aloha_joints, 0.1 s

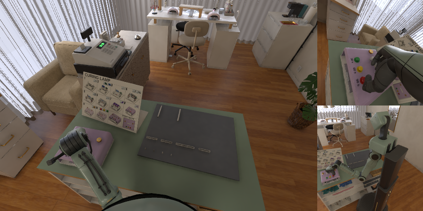R joints -33 13 114 -6 -88 8, 549 305 114, 5 2 -100, 91 40 5, 23, tips 22 26 129, 22 86 130, 8 52 89, -13 48 80. Torso joints 664. Base. Camera 109 -14 816, 69 -11 -72, -16 -99 0
[-0.584, 0.228, 1.993, -0.111, -1.528, 0.131, 0.20, 0.022, 0.026, 0.129, 0.022, 0.086, 0.130, 0.008, 0.052, 0.089, -0.013, 0.048, 0.080, 0.664, 0.000, 0.000, 0.000]

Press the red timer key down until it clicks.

[-0.585, 0.228, 1.994, -0.111, -1.530, 0.131, 0.21, 0.022, 0.026, 0.129, 0.022, 0.086, 0.130, 0.008, 0.052, 0.089, -0.013, 0.048, 0.079, 0.664, 0.000, 0.000, 0.000]
